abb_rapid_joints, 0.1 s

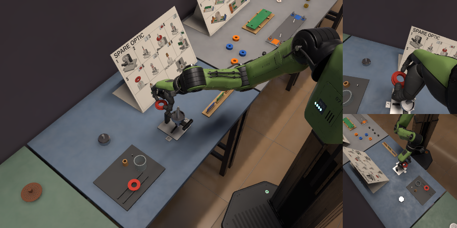R joints 10 32 121 -108 79, 482 -366 217, 24 8 -97, 29 -96 -1, 21, tips 17 21 107, 17 70 108, 6 44 65, -10 42 57. Torso joints 845. Base. Camera 707 363 1157, -21 -57 -79, -94 34 0
MoveAbsJ [9.9,31.9,121.0,-107.7,79.2], vmax, fine, tool0;
g_MoveTo 20.8;
Set_thumb [16.9,21.4,107.1];
Set_index [17.2,70.1,108.3];
Set_middle [6.1,44.4,64.7];
Set_ring [-9.9,42.3,56.8];
Set_torso [845.4];
Set_base [0.0,0.0,0.0];

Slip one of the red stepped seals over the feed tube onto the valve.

MoveAbsJ [10.6,31.3,119.6,-107.1,78.6], vmax, fine, tool0;
g_MoveTo 5.5;
Set_thumb [16.5,24.9,105.8];
Set_index [17.9,65.0,106.7];
Set_middle [6.1,44.5,64.7];
Set_ring [-9.9,42.3,56.7];
Set_base [-34.5,0.0,0.0];
